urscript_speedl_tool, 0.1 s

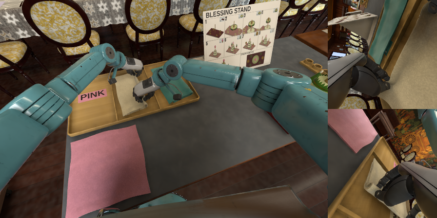R -88 472 384, -14 96 26, -98 -9 -19, 0, tips 17 43 122, 22 59 125, 4 56 126. L -146 472 550, -17 89 43, -93 0 -36, 0, tips 16 -41 124, 24 -54 126, 4 -56 124. Base. Head -8 55. Camera 508, 0 82 57, 100 0 0

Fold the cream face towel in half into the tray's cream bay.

speedl(in_tool([-0.009, -0.044, -0.006, 0.00, 0.00, 0.00]), a=5) # right
rq_move(229) # right
set_thumb([-0.011, -0.150, 0.040]) # right
set_index([0.009, 0.110, 0.030]) # right
set_middle([-0.003, 0.100, 0.020]) # right
speedl(in_tool([-0.004, -0.047, -0.016, 0.00, 0.00, 0.00]), a=5) # left
rq_move(232) # left
set_thumb([-0.009, 0.160, 0.030]) # left
set_index([0.002, -0.130, 0.020]) # left
set_middle([0.000, -0.072, 0.012]) # left
set_base([0.000, 0.000, 0.00])
set_head([0.00, 0.00])
